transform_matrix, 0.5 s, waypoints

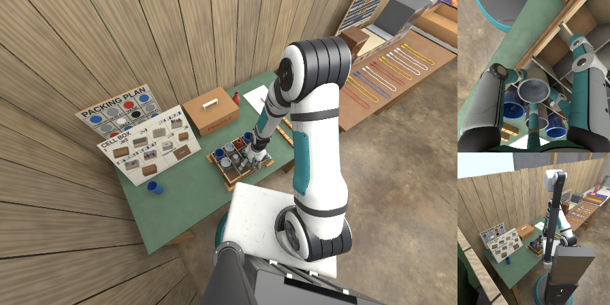R 392 161 92, 0 0 -100, 83 56 0, 49, tips 0 -32 146, 89 -29 145, 19 26 146, -19 26 147, -95 -30 143. Base. Camera 2 203 965, 41 10 -90, 24 -97 0
matrix: -0.563 0.827 -0.001 0.392 0.827 0.563 -0.002 0.161 -0.001 -0.003 -1.000 0.092; gripper: 0.049; thumb: 0.000 -0.032 0.146; index: 0.089 -0.029 0.145; middle: 0.019 0.026 0.146; ring: -0.019 0.026 0.147; little: -0.095 -0.030 0.143
base: 0.000 0.000 0.000

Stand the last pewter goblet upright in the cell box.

matrix: -0.563 0.827 -0.001 0.392 0.827 0.563 -0.003 0.161 -0.001 -0.003 -1.000 0.092; gripper: 0.055; thumb: 0.000 -0.036 0.146; index: 0.093 -0.030 0.143; middle: 0.021 0.030 0.146; ring: -0.022 0.030 0.147; little: -0.098 -0.032 0.141
